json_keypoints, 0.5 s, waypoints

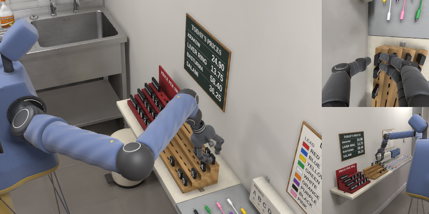R 766 -488 164, 41 -4 -91, -91 7 -41, 22, tips 0 -23 177, 15 22 178, -15 21 178. Base. Camera -111 -1680 1449, 38 72 -58, 89 -46 1
{"arm": {"points": [716.1, -483.9, 273.7, 784.7, -489.6, 173.1, 746.5, -486.6, 155.7], "thumb": [0.0, -23.1, 176.6], "index": [15.2, 21.5, 177.7], "middle": [-15.2, 21.5, 177.6]}, "base": [0.0, 0.0, 0.000]}

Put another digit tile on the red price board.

{"arm": {"points": [715.7, -483.9, 258.0, 784.7, -489.6, 157.7, 745.9, -486.5, 140.0], "thumb": [0.0, -23.5, 176.5], "index": [15.2, 21.7, 177.3], "middle": [-15.2, 21.6, 177.5]}}
